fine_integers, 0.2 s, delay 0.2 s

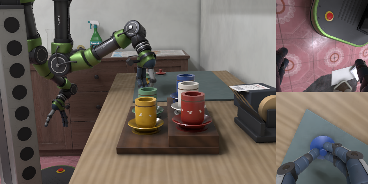R 253 -507 821, 0 0 -100, 11 99 0, 7, tips 0 -13 146, 12 11 148, -12 11 148. L 218 279 484, -28 -11 -95, -93 -23 30, 126, tips 0 75 145, 12 -74 147, -12 -74 147. Base. Camera -596 -1468 1114, 62 75 -23, 76 -65 -3
25292,-50746,82099,1762,31354,-3,698,0,-1316,14632,1152,1076,14788,-1151,1107,14777,21770,27891,48425,22700,-17592,-2330,12610,0,7519,14543,1152,-7408,14653,-1151,-7408,14653,0,0,0

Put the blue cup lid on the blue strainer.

25077,-51588,83909,1899,31361,5,0,0,-716,14332,1152,576,14488,-1151,607,14477,21777,27878,48431,22706,-17597,-2325,12610,0,7519,14542,1152,-7410,14652,-1152,-7410,14652,-12,-13,-3
